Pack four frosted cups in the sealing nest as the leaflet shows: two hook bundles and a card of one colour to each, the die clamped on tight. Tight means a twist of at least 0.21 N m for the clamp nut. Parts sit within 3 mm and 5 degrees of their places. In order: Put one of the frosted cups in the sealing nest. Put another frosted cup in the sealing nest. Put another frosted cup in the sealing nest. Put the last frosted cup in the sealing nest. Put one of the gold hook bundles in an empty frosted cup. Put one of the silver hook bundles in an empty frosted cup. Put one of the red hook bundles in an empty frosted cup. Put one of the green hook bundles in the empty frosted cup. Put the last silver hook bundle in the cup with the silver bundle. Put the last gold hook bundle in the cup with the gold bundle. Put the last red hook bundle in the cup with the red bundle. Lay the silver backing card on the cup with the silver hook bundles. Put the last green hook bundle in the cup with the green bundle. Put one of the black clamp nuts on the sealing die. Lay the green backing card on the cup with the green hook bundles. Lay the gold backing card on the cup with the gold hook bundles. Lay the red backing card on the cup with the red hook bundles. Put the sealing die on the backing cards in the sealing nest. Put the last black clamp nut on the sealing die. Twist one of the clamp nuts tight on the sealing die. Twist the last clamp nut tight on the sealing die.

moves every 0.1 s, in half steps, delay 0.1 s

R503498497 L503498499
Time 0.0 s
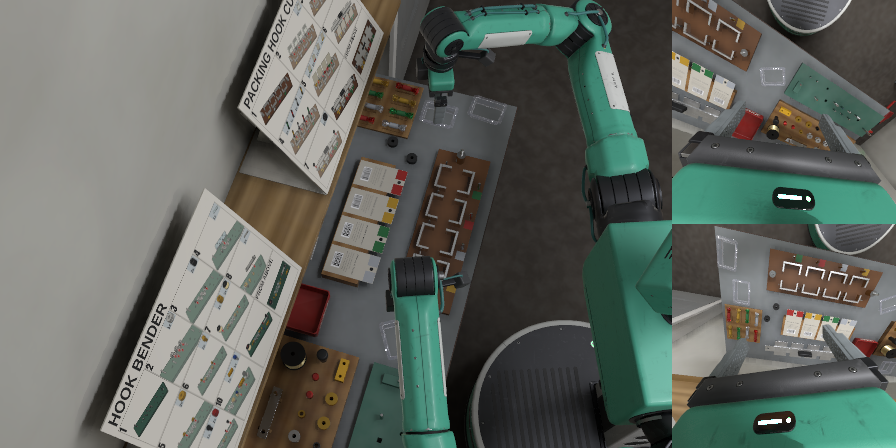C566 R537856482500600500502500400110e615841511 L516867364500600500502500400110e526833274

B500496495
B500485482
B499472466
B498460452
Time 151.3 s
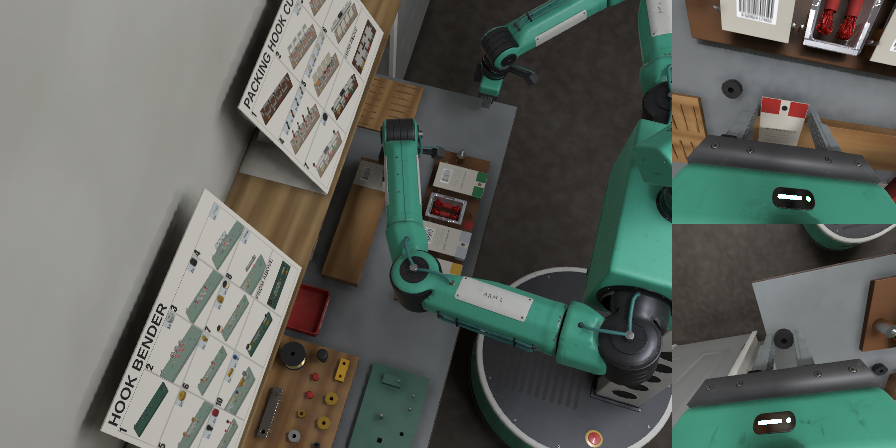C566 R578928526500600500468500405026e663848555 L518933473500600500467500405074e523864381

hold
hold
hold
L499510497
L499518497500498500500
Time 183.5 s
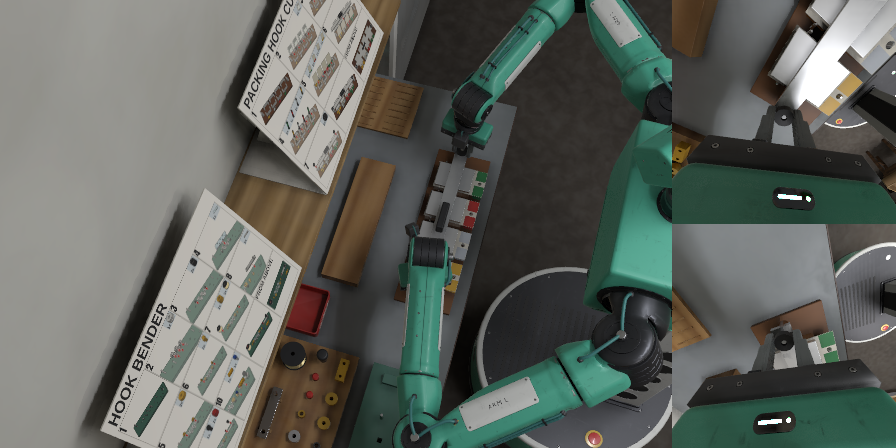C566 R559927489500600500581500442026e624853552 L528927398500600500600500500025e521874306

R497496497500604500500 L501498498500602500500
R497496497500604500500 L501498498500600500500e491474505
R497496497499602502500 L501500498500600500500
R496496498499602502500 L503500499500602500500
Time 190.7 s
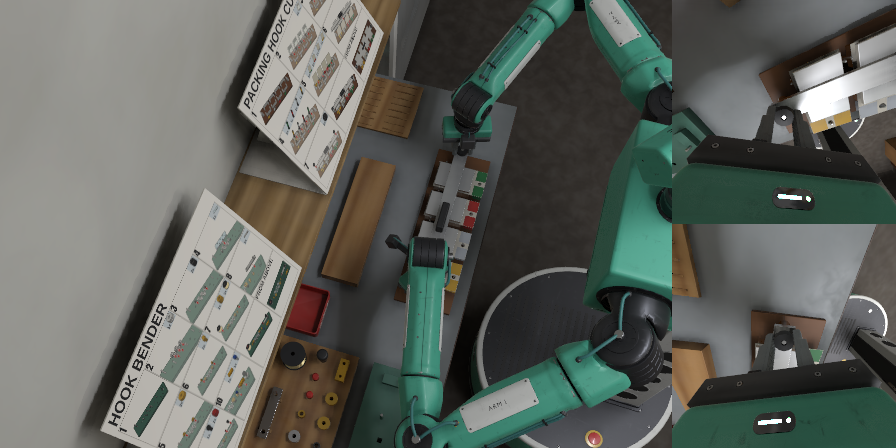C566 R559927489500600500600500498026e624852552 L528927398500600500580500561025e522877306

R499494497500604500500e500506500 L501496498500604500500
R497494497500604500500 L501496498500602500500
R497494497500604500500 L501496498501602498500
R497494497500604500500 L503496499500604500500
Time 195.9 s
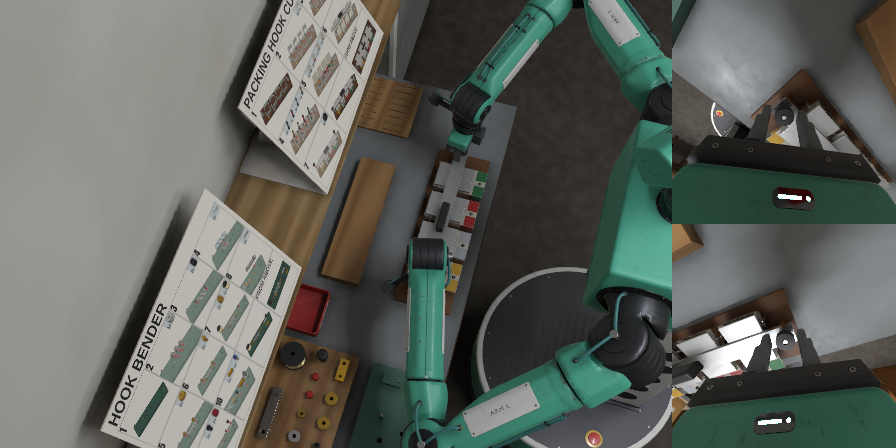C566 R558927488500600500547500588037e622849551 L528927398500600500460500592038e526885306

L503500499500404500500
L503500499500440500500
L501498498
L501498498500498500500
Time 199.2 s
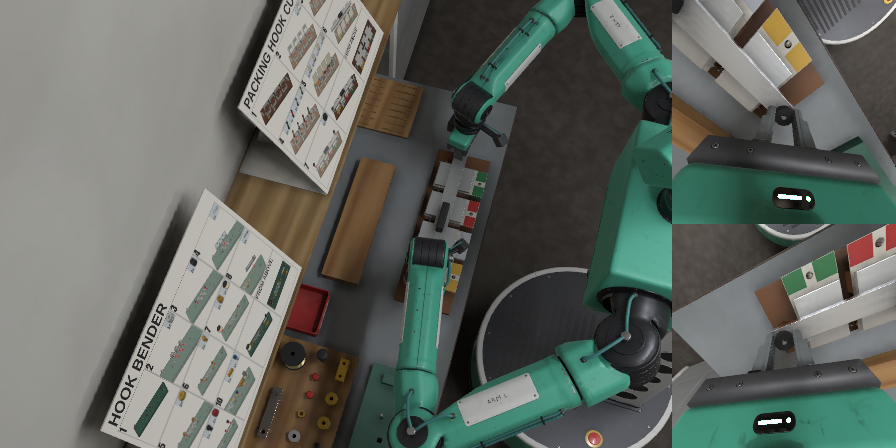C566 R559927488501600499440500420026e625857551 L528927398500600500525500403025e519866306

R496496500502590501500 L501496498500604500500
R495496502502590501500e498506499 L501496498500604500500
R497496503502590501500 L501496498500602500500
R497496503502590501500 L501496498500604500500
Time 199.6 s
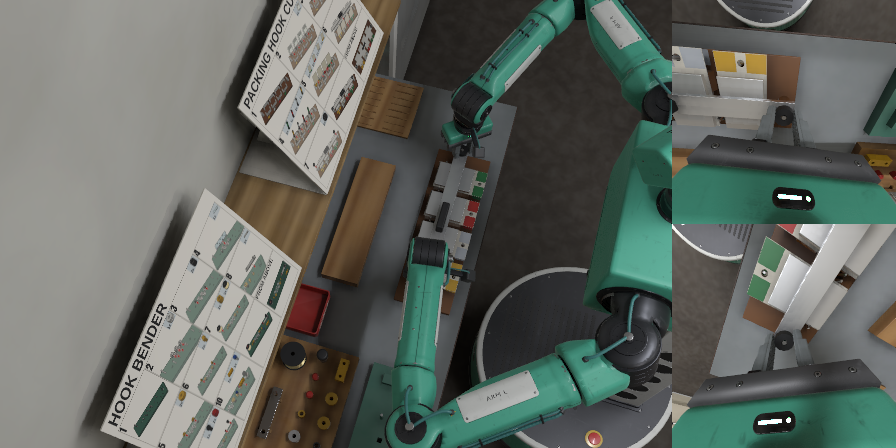C566 R559927488501600499403500475026e626859551 L528927398500600500450500414025e517862306

R497496501502590501500 L501496498500604500500
R499496502503592499500e496504498 L501496498500604500500
R499496502503570499500 L501496498500580500500
R499496502503534499500 L501496498500538500500
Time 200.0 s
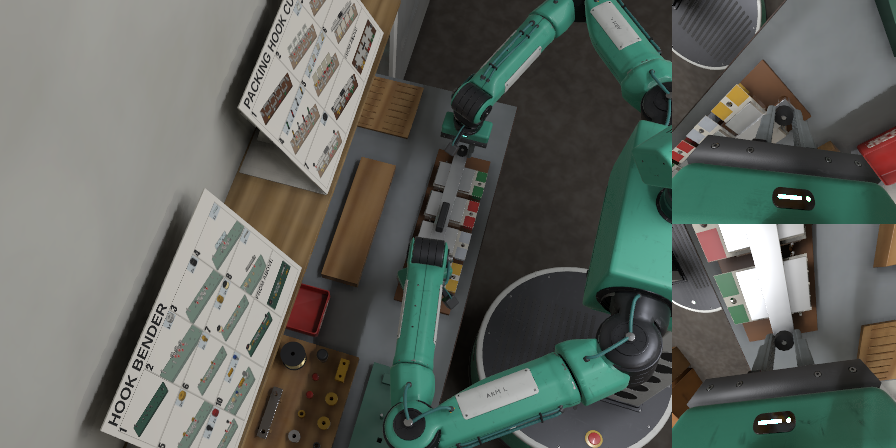C566 R559927488500600499406500533026e627861551 L528927398500600500406500465025e517858307

hold
hold
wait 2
R501496503502500501514 L501496498500500500515
R501496503502500501511 L501496498500500500513
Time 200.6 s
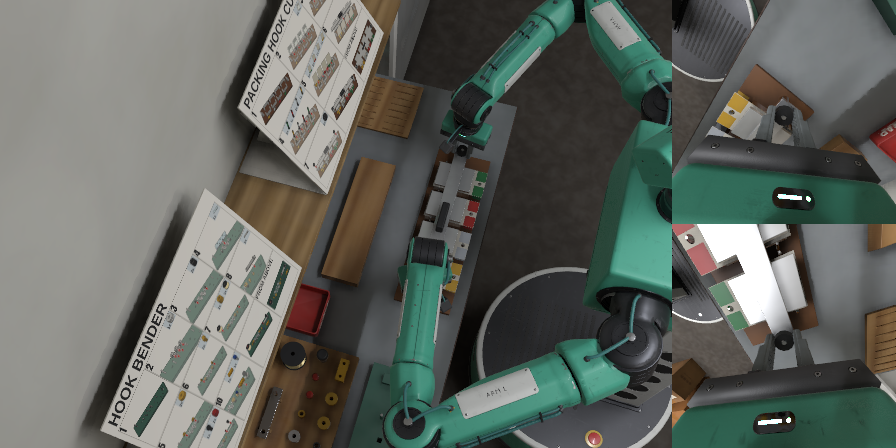C566 R559927488500600500412500547026e626861551 L528927398500600500402500481025e516857307

hold
hold
R501498498500478500500 L503500499500476500500
R501498498500436500500 L503500499500436500500
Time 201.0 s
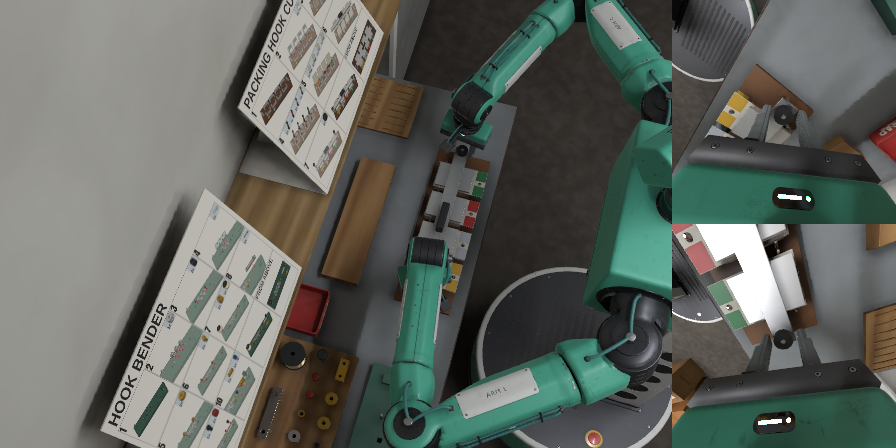C566 R559927488500600500412500547037e627861551 L528927398500600500402500481038e516857307

R501498498500406500500 L503498499500406500500
R501498498500398500500e493488501 L501498498500398500500e504512502
R503498499500398500500 L503498499500398500500
R503500499500396500500 L502498501500396500500
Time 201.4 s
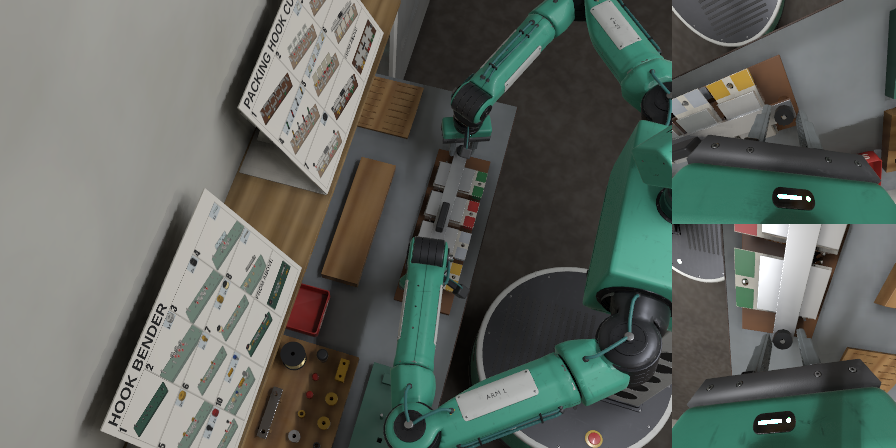C566 R558927488500600500400500497037e626859551 L528927398500600500424500435038e517860307

R501500498500396500500e492492499 L502498501500396500500
R500498500500396500500 L501500498500396500500
R500496500500398500500 L501498498500398500500
R503498499502398501500e492490499 L501498498500398500500
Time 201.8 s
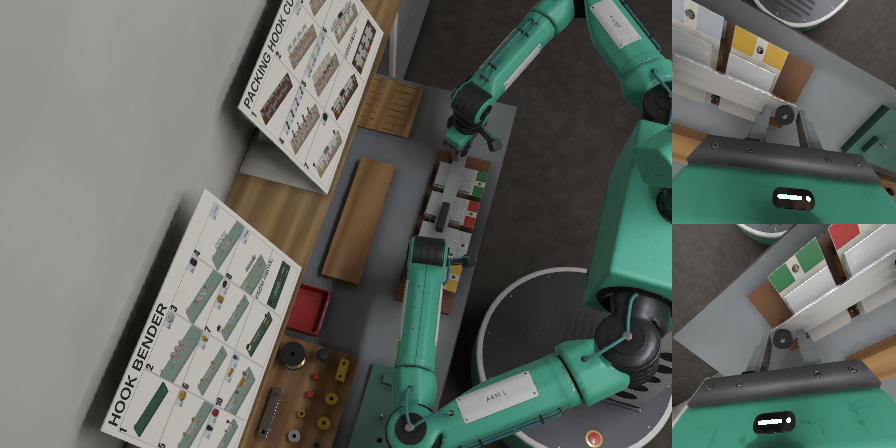C566 R558927488500600500432500427037e626857551 L528927399500600500492500400038e518864307

R503498497502396501500 L501498498500398500500
R501498498500396500500 L501500498500396500500
R501498498500396500500e490488498 L501498498499396502500
R501498498500398500500 L502498501500398500500e504514502
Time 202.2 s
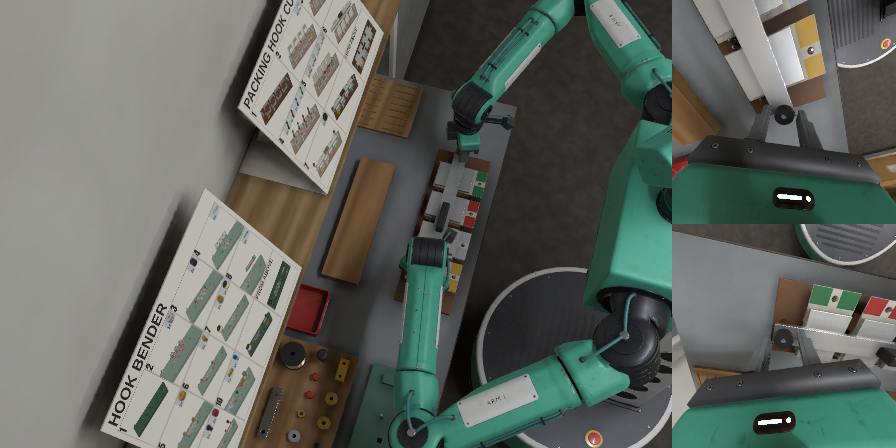C566 R559927488500600500513500401037e625855551 L528927398500600500572500431038e519869306

R503498499500398500500 L502498501500398500500
R503498499500398500500 L501498498500396500500
R503498499500396500500 L501500498499396502500
R501498498502396501500e490490498 L501500498499398502500
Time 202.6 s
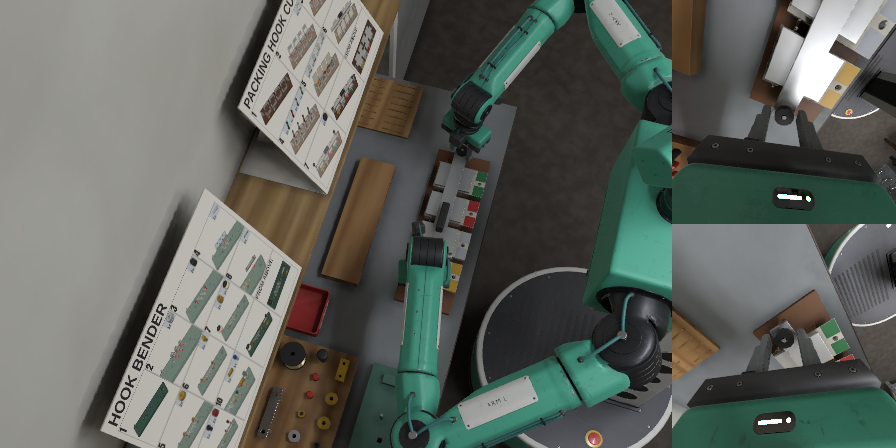C566 R559927488500600500579500439037e624853551 L528927399501600500600499502038e521872306

R500498500502396501500 L503500499500398500500
R500498500500398500500 L503498499500396500500
R503498499500398500500 L501498498499396502500
R503498499500398500500e494488499 L501498498499398502500
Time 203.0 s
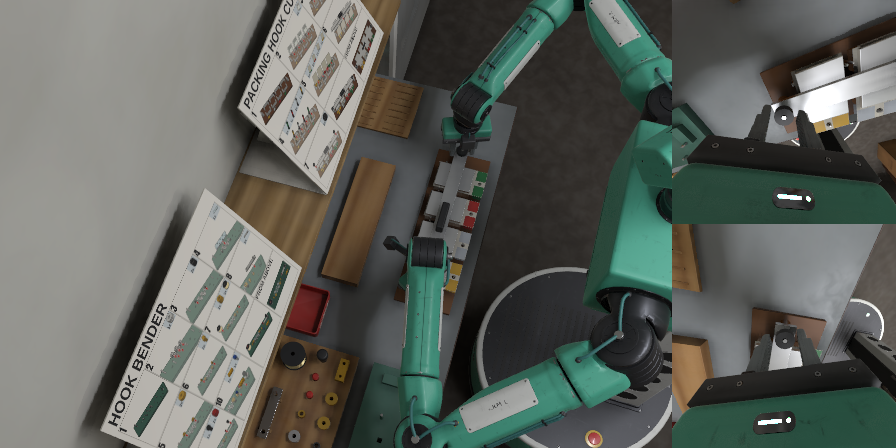C566 R558927488500600500599500513037e624851551 L528927399501600500569500572038e523878306

R501498498500396500500 L501498498500398500500
R501498498500396500500 L501500498502396501500
R501498498500420500500 L501500498500420500500e506516501
R503496499500462500500 L503498499500462500500
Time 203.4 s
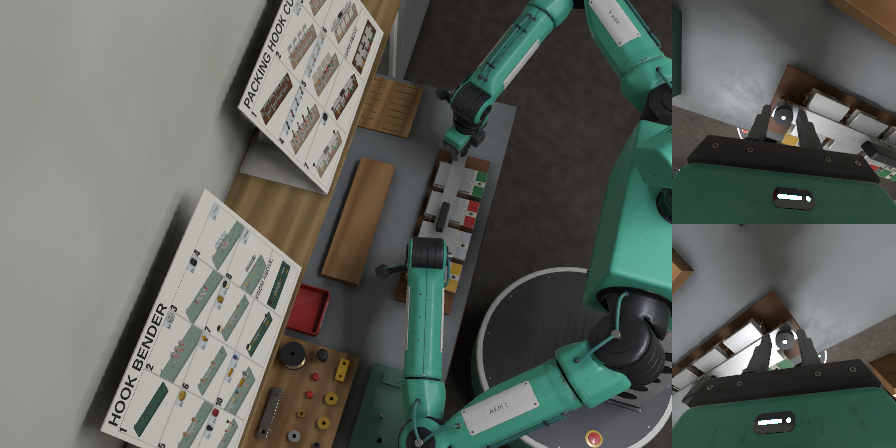C566 R558927488500600500561500579037e623849551 L528927398500600500498500600038e525883306

hold
hold
hold
R501500498500500500472 L501498498500500500472
hold
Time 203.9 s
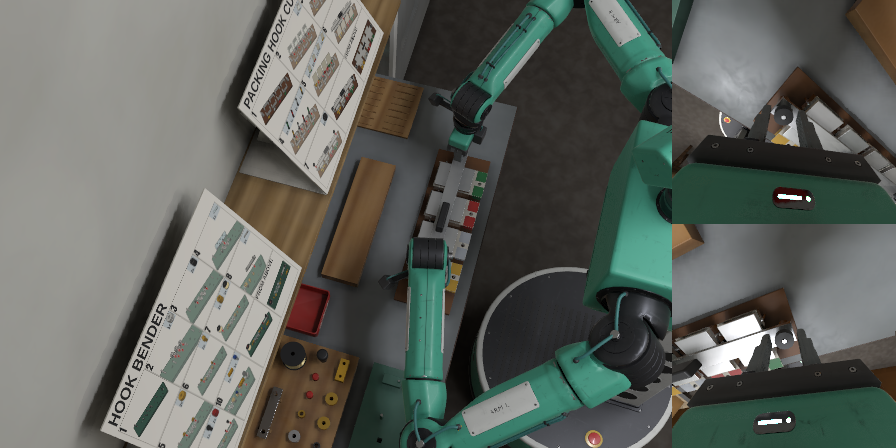C566 R559927488500600500547500588037e623849551 L528927398500600500481500598038e525884306

R501498498
hold
R501498498499524502500 L501500498500524500500
R501498498499566502500e500498500 L500500500500566500500
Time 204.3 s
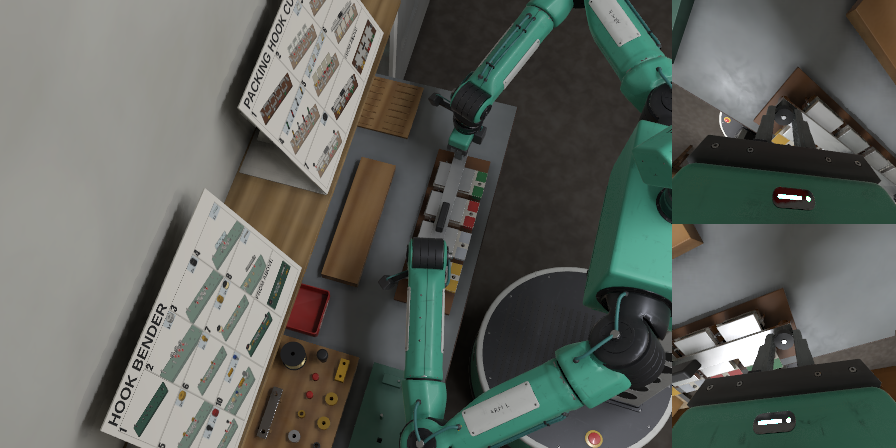C566 R559927488501600500547500588026e623849551 L528927398500600500481500598025e525884306

R501498498500594500500 L500500500500594500500
R499498497500602500500 L503500499500604500500
R499498497500604500500 L503500499500606500500
R499498497500604500500 L503500499500604500500
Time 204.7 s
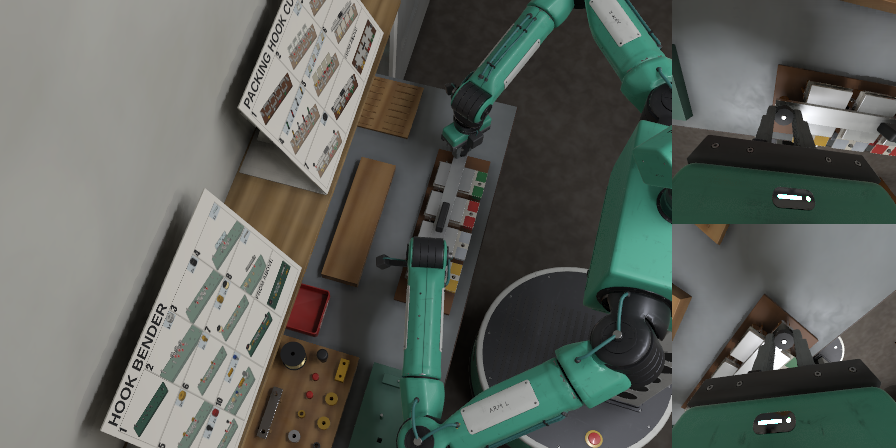C566 R559927489500600500584500554026e623850552 L528927398500600500533500595025e523880306

R499498497500604500500e498506499 L501500498500604500500
R499496497500604500500 L501498498500604500500
R499496497500602500500 L501498498500604500500
R499498497500602500500 L501498498500604500500
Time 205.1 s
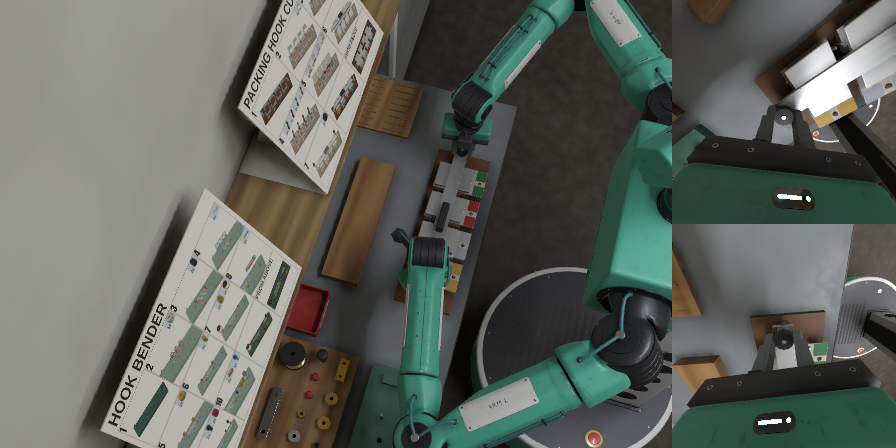C566 R559927489500600500595500468026e624852552 L528927399500600500594500534025e521875306

R499498497500604500500e496508498 L501498498500604500500e491472500
R498498499500604500500 L501498498500604500500
R496498498500604500500 L501498498500604500500
R496498498500604500500 L501498498500604500500
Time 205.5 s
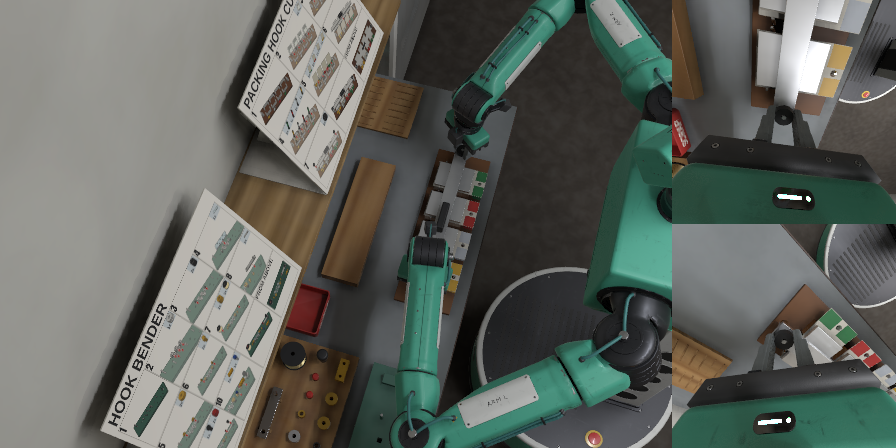C566 R559927488500600500545500411026e625854551 L528927399500600500590500457025e520869306

R496498498500604500500e496506498 L499498497500604500500
R498498499500604500500 L499498497500604500500
R498496499500602500500 L499498497500604500500
R498496499502604501500 L498498499500604500500
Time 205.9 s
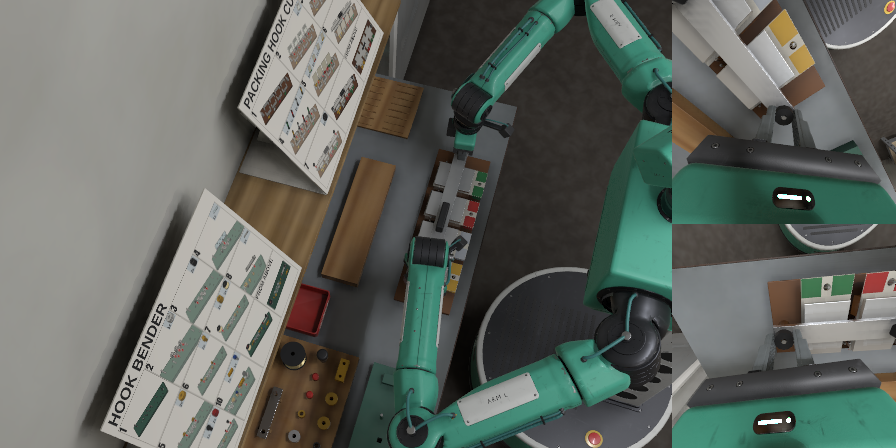C566 R559927488501600500468500405026e625856551 L529927398500600500533500405025e518865306

R497496501502604501500e497510497 L498498499500604500500
R497496501502604501500 L498498499500604500500
R497496501502604501500 L498498499500604500500
R497496501502602501500e498504499 L499498497500604500500
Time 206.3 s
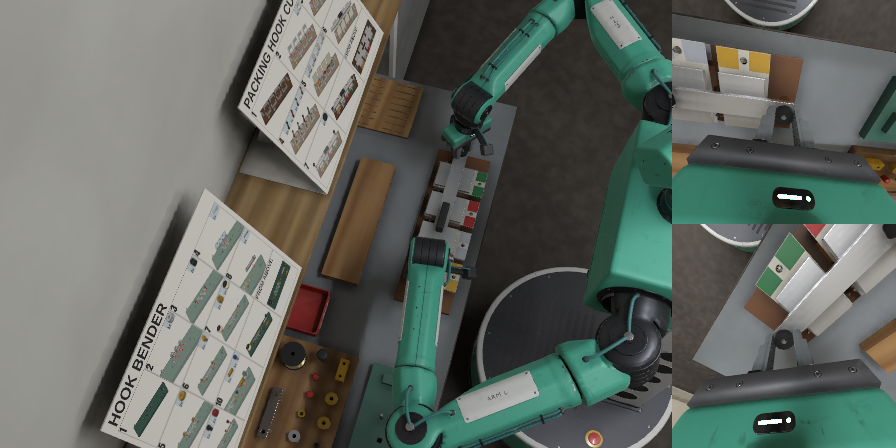C566 R559927488501600499410500456026e626859551 L529927398500600500455500411025e517862307

R498496499502604501500 L499498497500604500500
R500496500502604501500 L501498498500604500500e494476508
R500496500502580501500 L500498500500582500500
R500496500500538500500 L500498500500538500500
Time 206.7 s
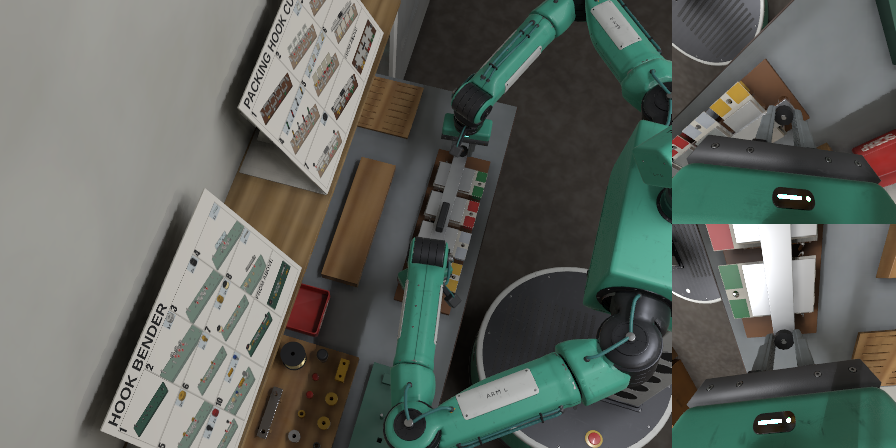C566 R559927488500600499405500532026e627860551 L528927398500600500405500469025e516857307

hold
hold
R500496500502500501515 L500496500500500500515
R500496500502500501511 L500496500500500500513
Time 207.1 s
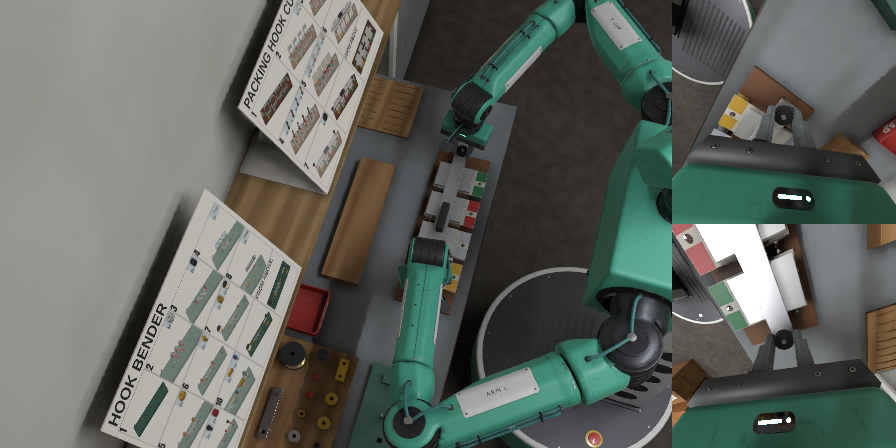C566 R559927488500600499412500548026e627861551 L528927398500600500401500486025e516856307

hold
hold
R503498499500492500500 L503500497500492500500
R501498498500456500500 L503500499500456500500
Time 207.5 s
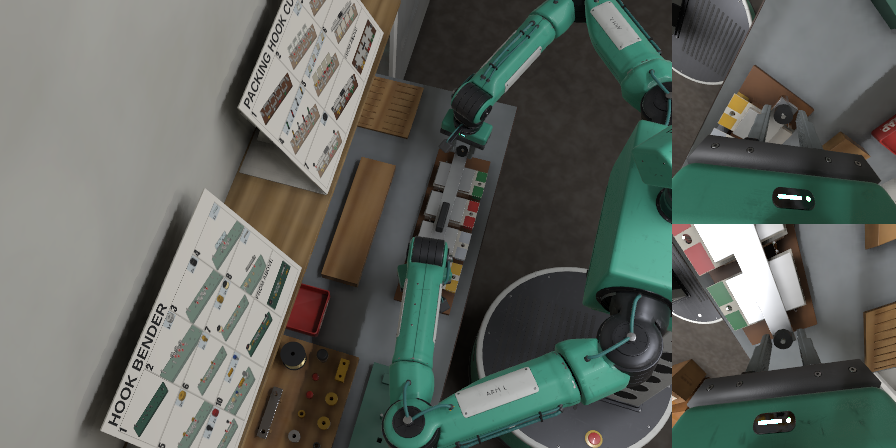C566 R558927488500600500412500548037e627861551 L528927398500600500401500486038e516856307

R501498498500416500500 L501500498500418500500
R501498498500400500500e493484501 L501500498500400500500
R501498498500398500500 L501498498500398500500
R501498498500396500500 L501498498500396500500
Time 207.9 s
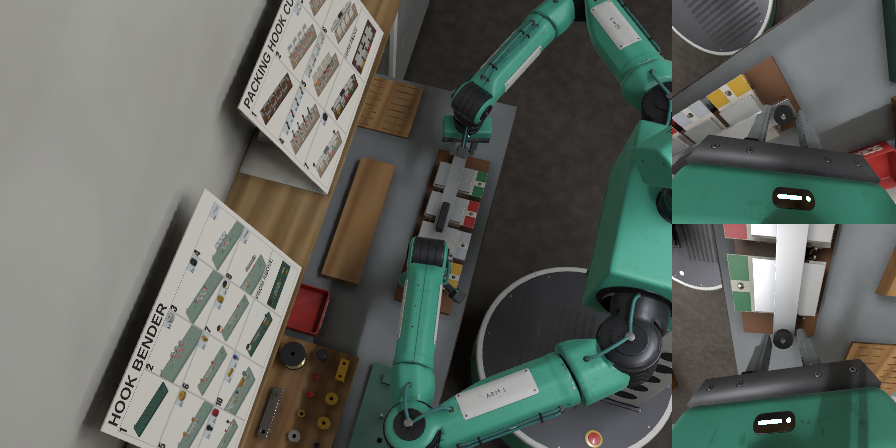C566 R559927488500600500400500507037e626859551 L528927398500600500416500446038e517859307

R503498499500396500500 L501498498500396500500
R502498501500398500500 L502498501500396500500
R502500501500398500500e492488499 L503498499500398500500
R501500498500396500500 L503498499500398500500
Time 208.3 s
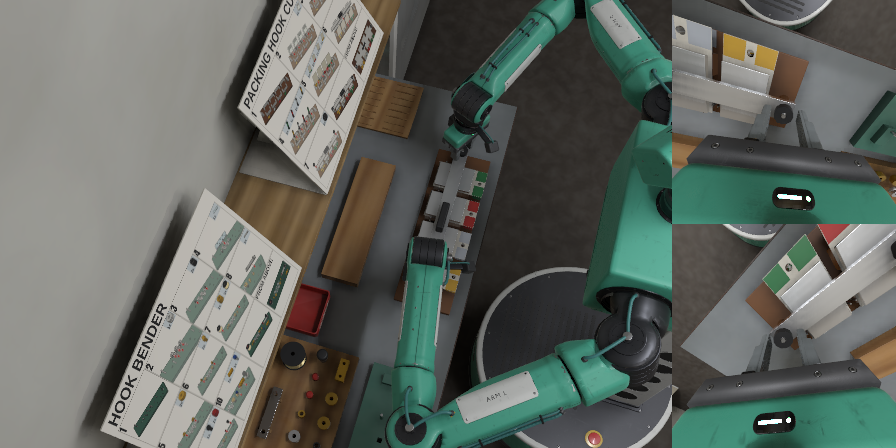C566 R559927488500600500424500435037e626858551 L528927398500600500478500402038e518863306

R499498497502396501500 L501498498500396500500
R501498498502398501500 L501500498500396500500e504516500
R503498499500398500500 L501500498499398502500
R503496499500396500500e492486499 L503498499499398502500
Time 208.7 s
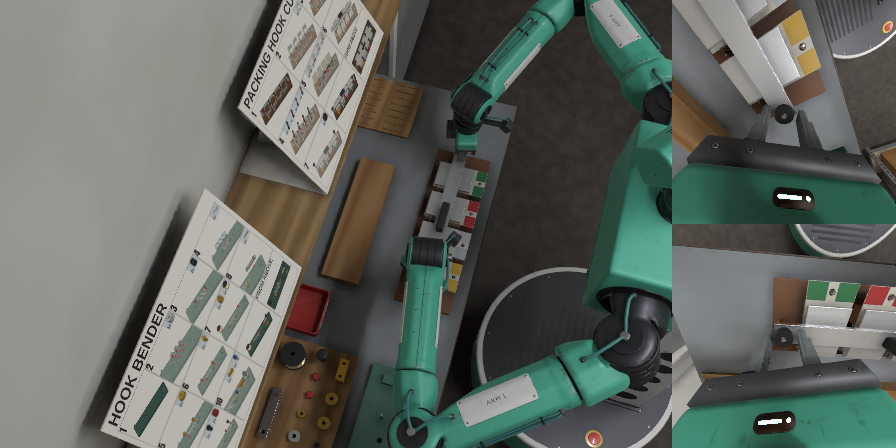C566 R558927488500600500502500400037e625856551 L528927398501600500562499421038e519867306

R501496498500396500500 L502498501502398501500
R502498496500396500500 L501500498502396501500
R503498499500398500500 L501500498500396500500
R503498499502398501500e492488499 L502498501500396500500
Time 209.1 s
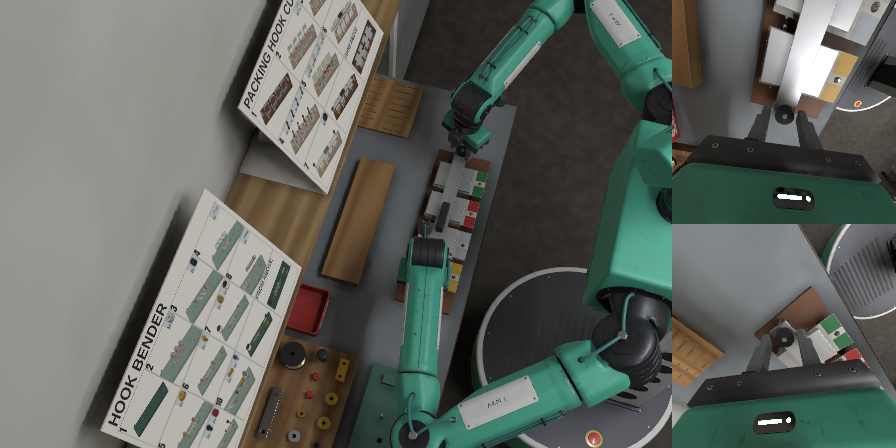C566 R558927488500600500573500431037e624853551 L528927398500600500599500488038e521872306

R502500501502398501500 L503498499500398500500
R500498500500396500500 L503498499500398500500
R501498498500396500500 L503500499500396500500e505518502
R501498498500396500500e492490499 L501500498499396502500
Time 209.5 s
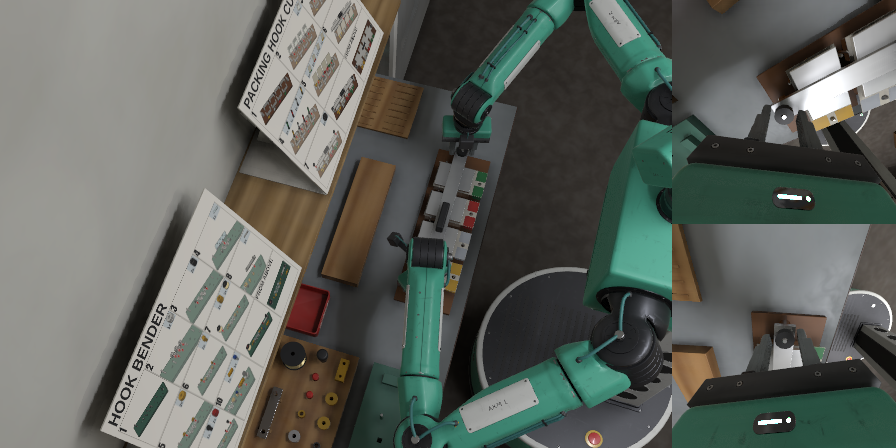C566 R559927488500600500600500502037e624851551 L528927398500600500579500562038e522877306

R503498499500398500500 L501498498499398502500
R503498499500398500500 L501498498500398500500
R503498497500404500500e494488499 L501500498500404500500
R501498498500440500500 L501500498500440500500
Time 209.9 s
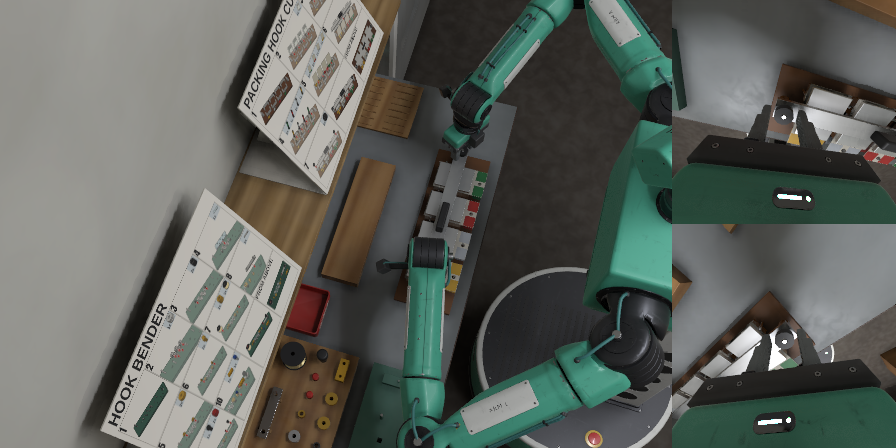C566 R559927488500600500569500572037e623850551 L528927398500600500512500599038e524881306

hold
L503498499500498500500
hold
R501498498500500500472 L503498499500500500472
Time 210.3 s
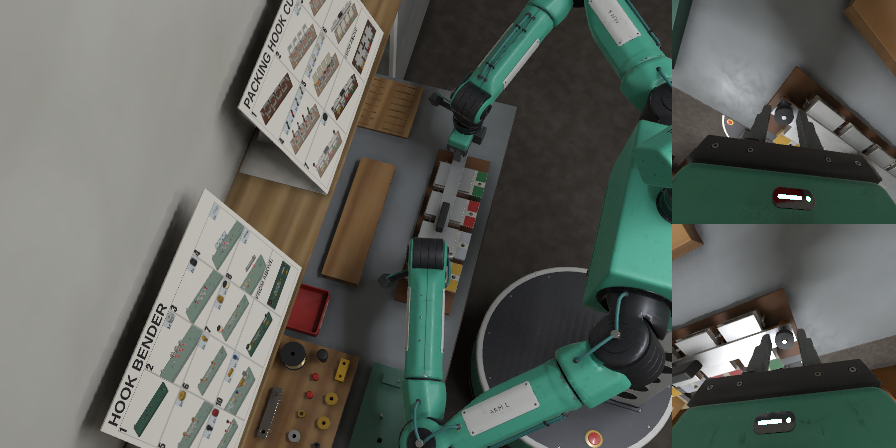C566 R559927488500600500548500588037e623848551 L528927398500600500486500599038e525883306

hold
hold
R502498496
R502498496499506502500 L501498498500506500500
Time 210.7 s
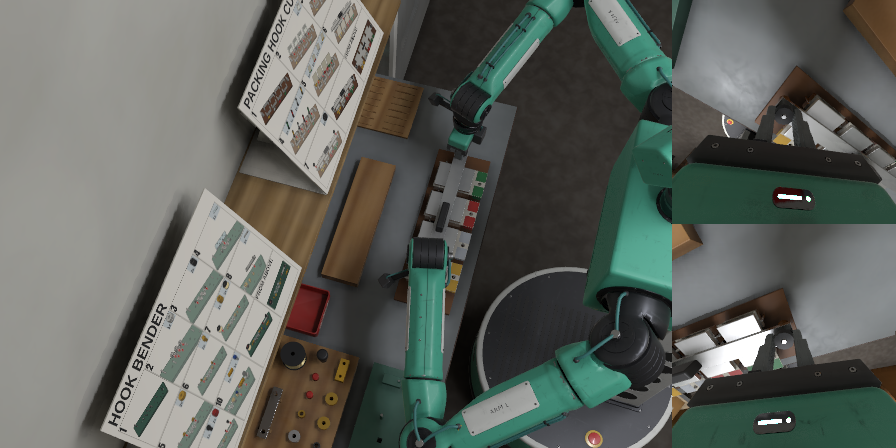C566 R559927489501600500548500588026e622848551 L528927398500600500485500599025e525883306

R502498496499542502500 L501498498500540500500
R502498496500580500500 L500498500500578500500
R502498496500598500500 L500498500500594500500
R500498496500602500500e496506498 L500498500500596500500
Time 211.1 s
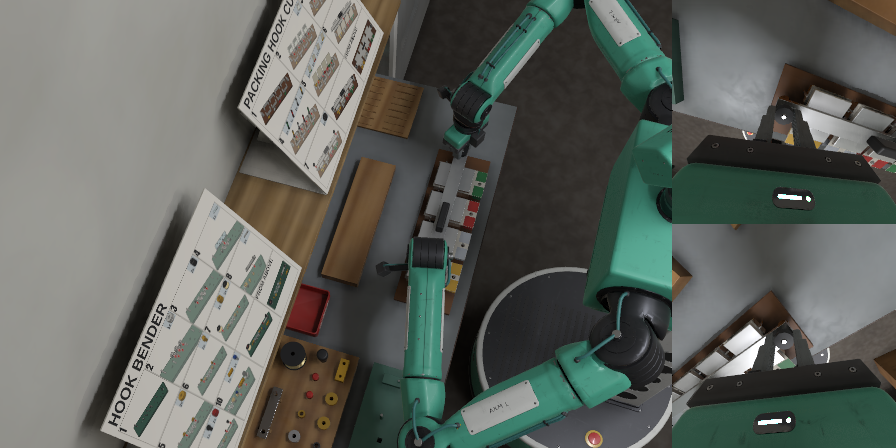C566 R559927489500600500578500562026e623849551 L528927398500600500525500597025e524881306

R500496496500602500500 L500498500500596500500
R500496496500602500500 L500498500500596500500
R500496496500602500500 L500498500500596500500
R498496495500602500500 L500498500500596500500
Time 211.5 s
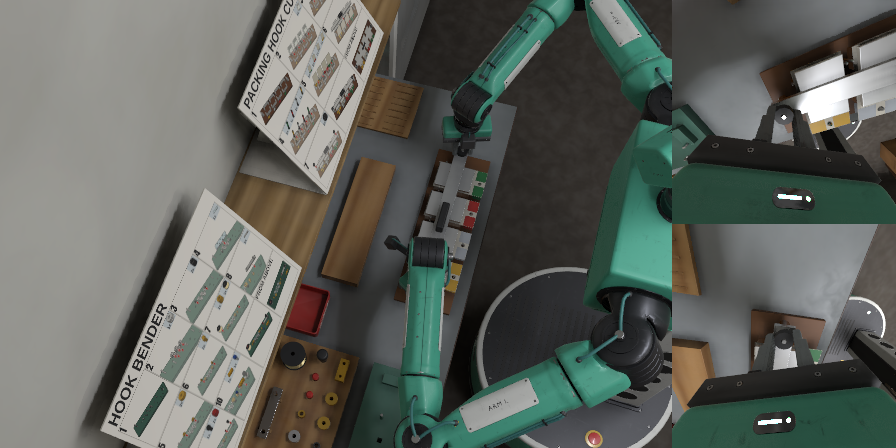C566 R559927489500600500600500491026e624851552 L528927398500600500583500556025e522877306

R498496495500602500500e495506498 L500498500500596500500
R498498495500602500500 L500498500500596500500
R497498497500602500500 L500498500500596500500
R497498497499602502500 L501498498500596500500e491474500
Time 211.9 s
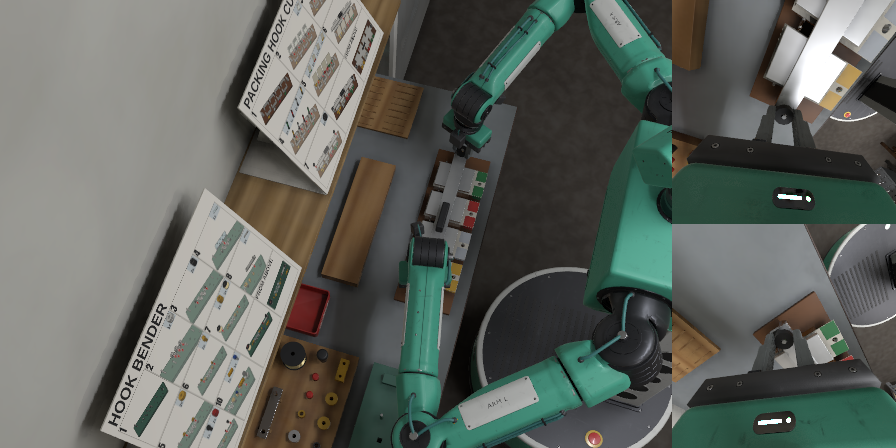C566 R559927489501600500566500424026e624853551 L528927398500600500599500487025e521872306

R497498497501602503500 L501498498500598500500
R497498497501602503500e500506500 L501498498500598500500
R496496498501604503500 L501498498500596500500
R496496498501600503500 L501498498500594500500
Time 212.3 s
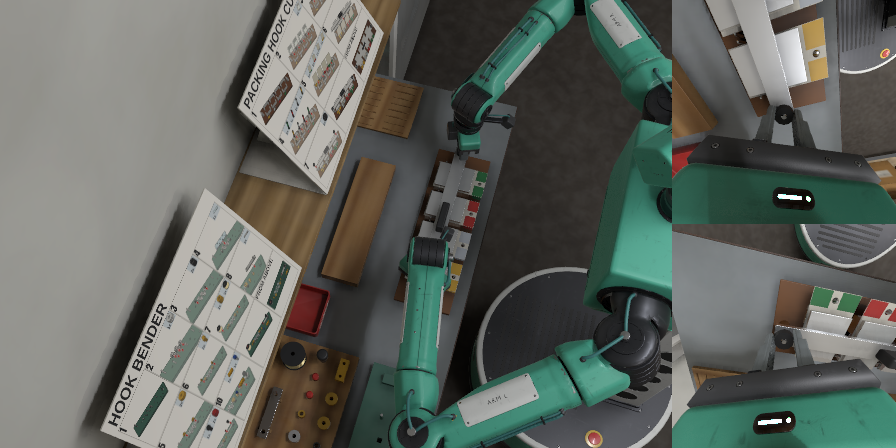C566 R559927488501600500495500400026e625855551 L528927398500600500565500424025e519867306

R496496498501588503500 L501498498500584500500
R496496498502576501500e495504498 L501498498500574500500
R498496499502572501500 L501498498500570500500
R498496499501566503500 L501498498500564500500
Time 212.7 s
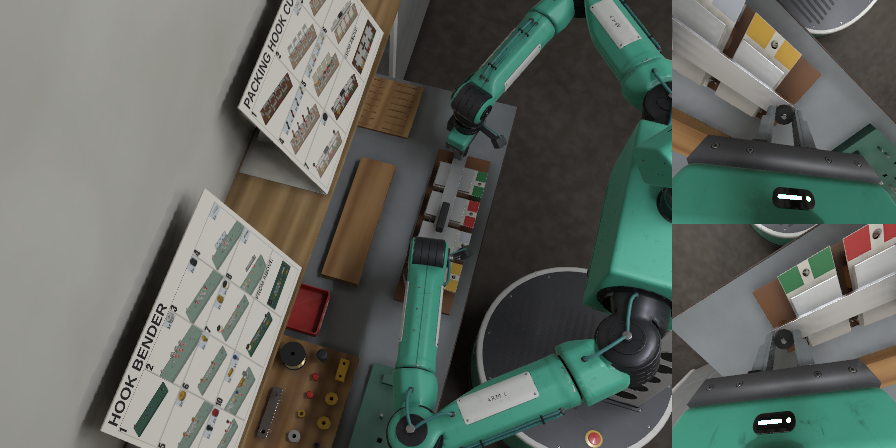C566 R559927488501600500437501422027e625857551 L528927398500600500510500400025e518864306

R501496498499542502500 L501498498500542500500
R501496498500516500500
L501498498500506500500
hold
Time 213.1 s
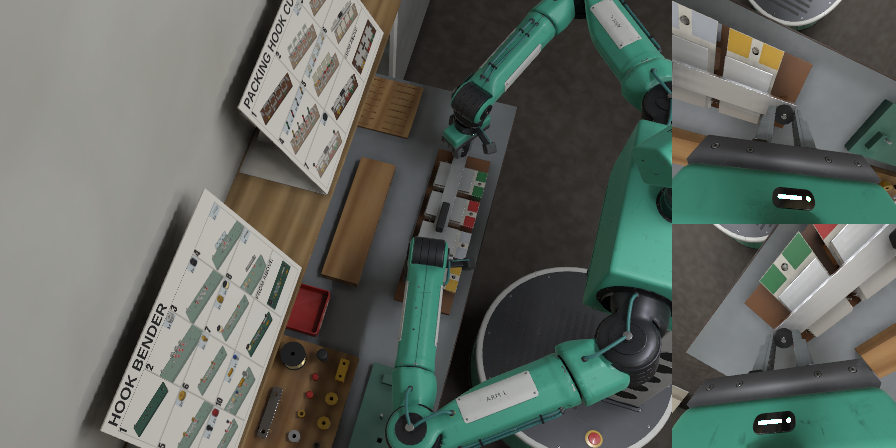C566 R559927489500600500420500440025e626858551 L528927398500600500486500401025e518863306

hold
R499496497500502500500
R499496497500508500500
R499496497500530500500
R499496497500556500500e496504498
R499496497500568500500
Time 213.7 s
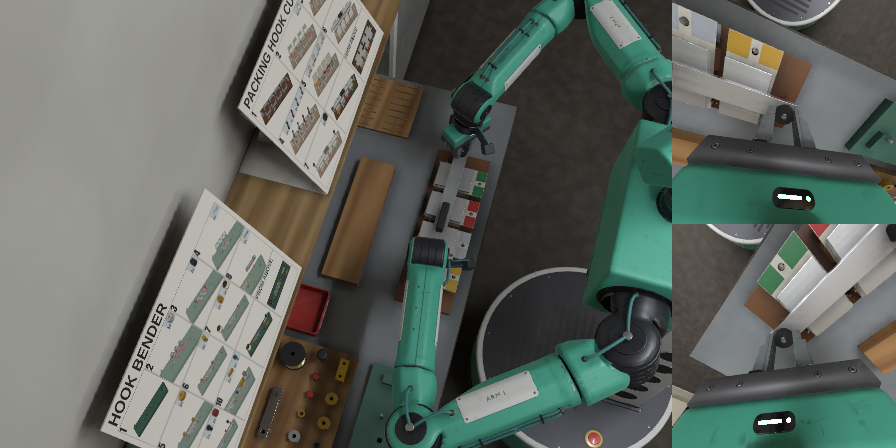C566 R559927489500600500415500448025e626858551 L528927398500600500486500401025e518863306

R499496497500566500500
R499496497501544503500
R497496497501520503500
hold
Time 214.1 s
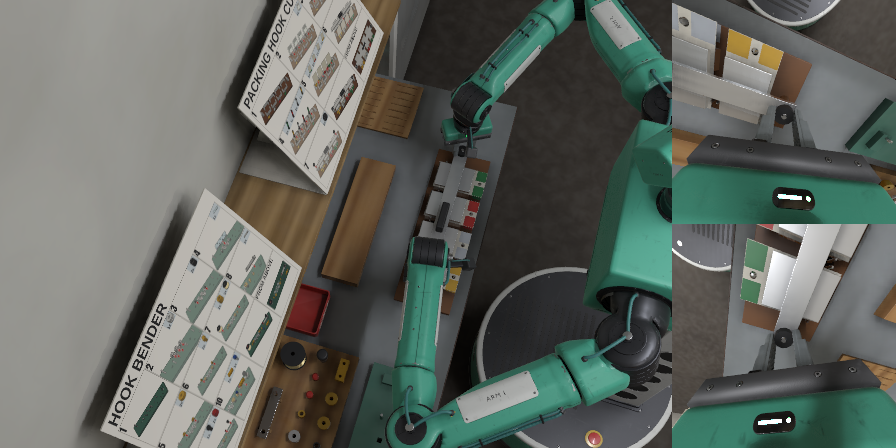C566 R559927489500600500401501485025e626860551 L528927398500600500486500401025e518863306

hold
R498496495499506502519 L503498499500502500519
hold
L501498498
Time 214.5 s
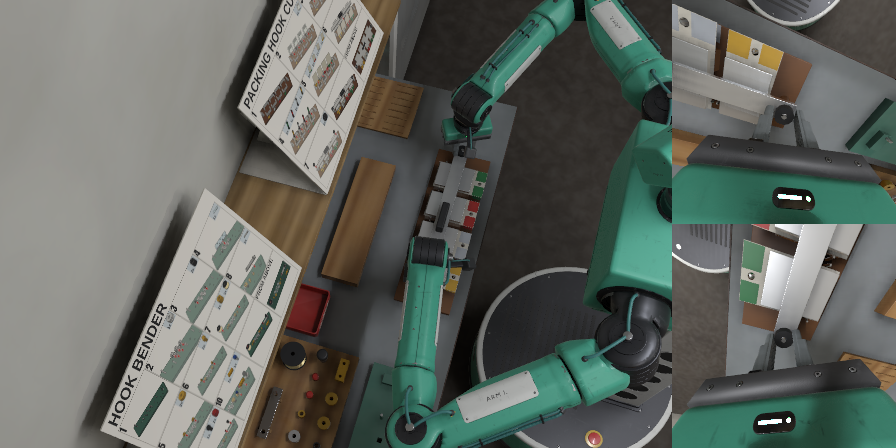C566 R559927489500600500401500487025e626860551 L528927398500600500485500401031e518863307

hold
hold
hold
R502498501
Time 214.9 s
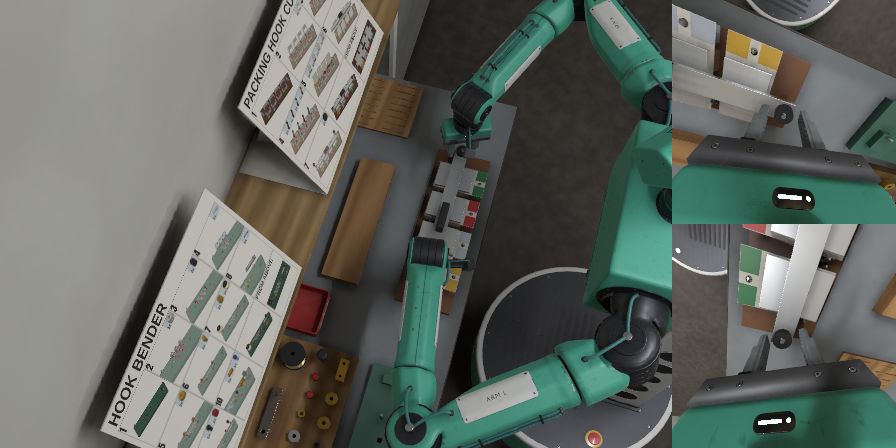C566 R558927488500600500401500489044e626860551 L528927398500600500485500401044e518863307

R502496501 L501496498
R502482501 L503480499
R504464502e499482502 L503460497
R508440506e507468508 L505440489
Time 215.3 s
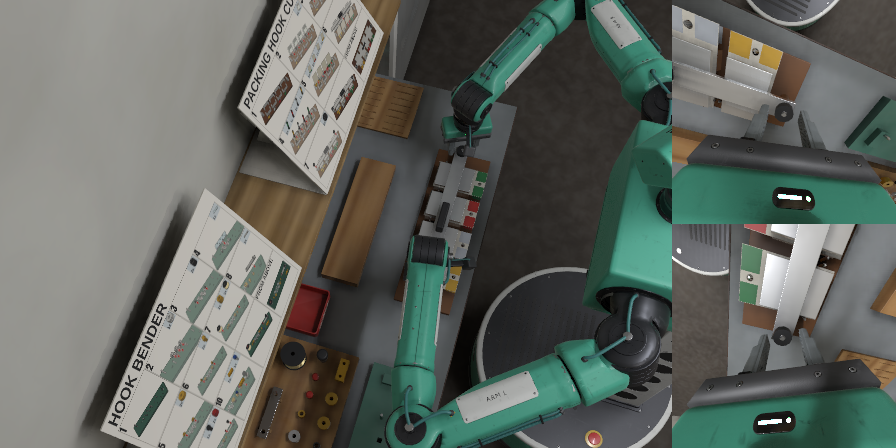C566 R558924489500600500401500489044e626859551 L528924398500600500485500401044e518862307

R515424511 L505424480
R523420522 L504420467
R532426530 L505426454
R533448533 L504448452
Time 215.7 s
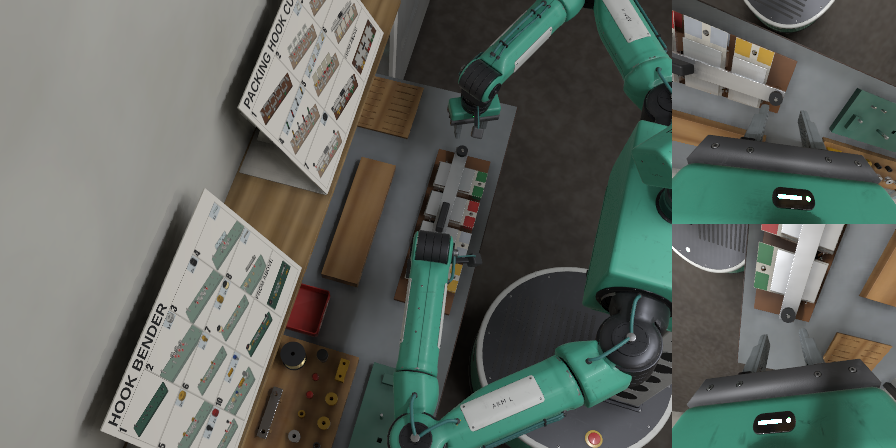C566 R562909493499600500401499489044e631852553 L529909393500600500485500401044e518855302

R528470526 L503470460
R515488516 L500488476
hold
hold
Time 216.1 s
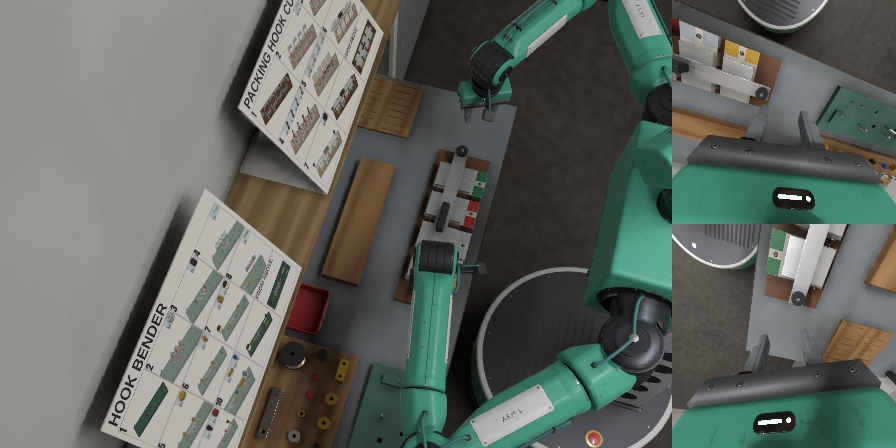C566 R567903498499600500401499489044e640849555 L529903386500600500485500401044e521851294

hold
hold
hold
hold
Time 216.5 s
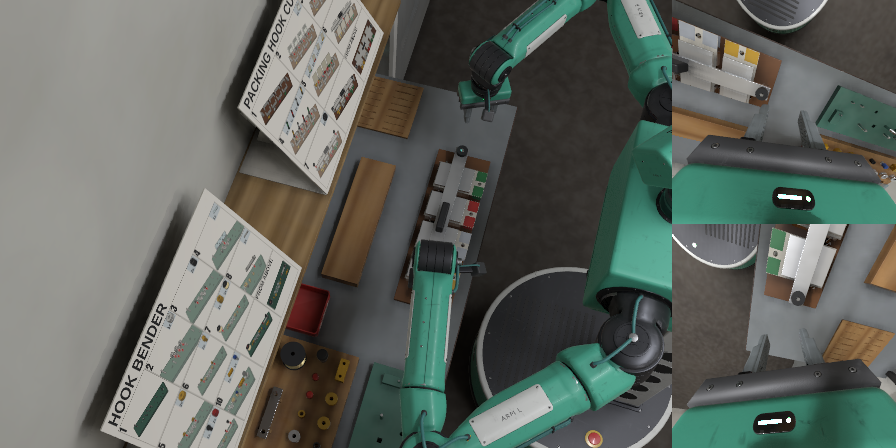C566 R567903498500600500401500489044e640849555 L529903386500600500485500401044e521851294

R501498498
hold
hold
hold
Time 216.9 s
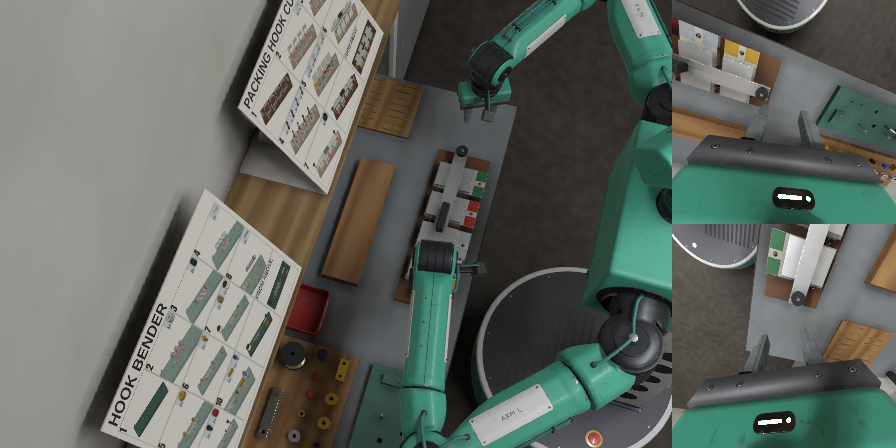C566 R567903497500600500401500489044e640849555 L529903386500600500485500401044e521851294

done
